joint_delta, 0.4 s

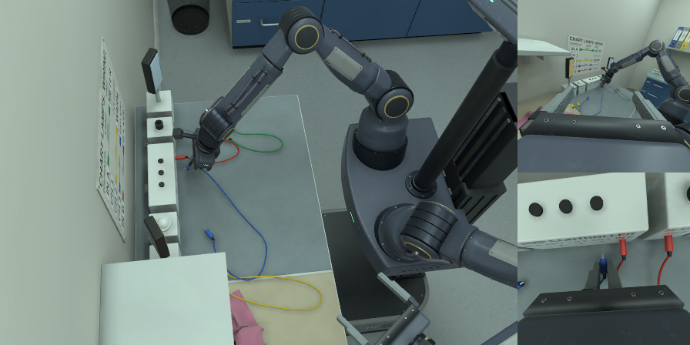R joints -4 50 5 86 -50 33 43, 615 -144 42, 37 0 -93, -1 -100 0, 12. L joints -40 -48 -72 109 25 77 90, 285 370 334, 58 -81 -7, -80 -58 12, 110. Torso joints 506. Base. Camera 570 619 1348, -10 -48 -87, -99 13 4

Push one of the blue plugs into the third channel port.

R507509507482499502491488 L499500500500500500500500 B500500500
